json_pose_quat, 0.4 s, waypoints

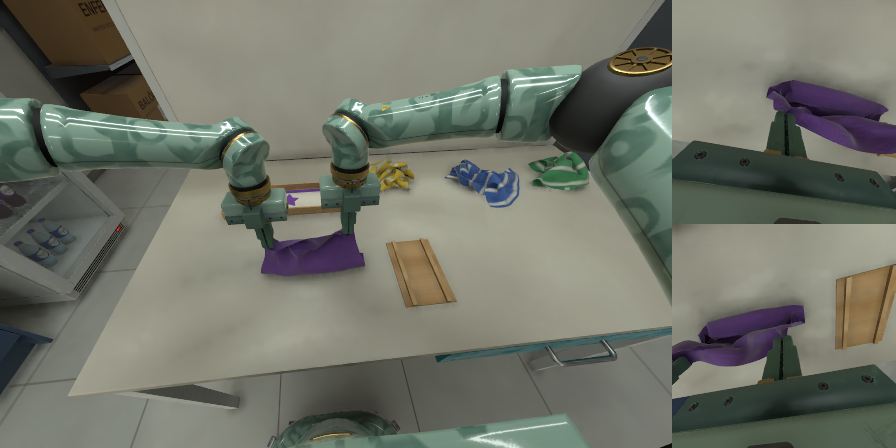R 490 -66 928, -13 0 -99, 0 -100 0, 2. L 481 112 911, -13 0 -99, 0 -100 0, 2. Base. Head -6 49. Camera 169 -8 1310, 66 -6 -75, -10 -100 0
{"right": {"position": [0.490, -0.066, 0.928], "rotation": [0.000, -0.998, 0.001, 0.063], "gripper": 0.002}, "left": {"position": [0.481, 0.112, 0.911], "rotation": [0.001, 0.998, 0.001, -0.065], "gripper": 0.002}, "base": [0.000, 0.000, 0.000], "head": [-0.097, 0.850]}

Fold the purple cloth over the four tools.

{"right": {"position": [0.519, -0.064, 0.912], "rotation": [0.000, -0.997, 0.000, 0.078]}, "left": {"position": [0.505, 0.113, 0.898], "rotation": [0.000, 0.997, 0.001, -0.079], "gripper": 0.004}}
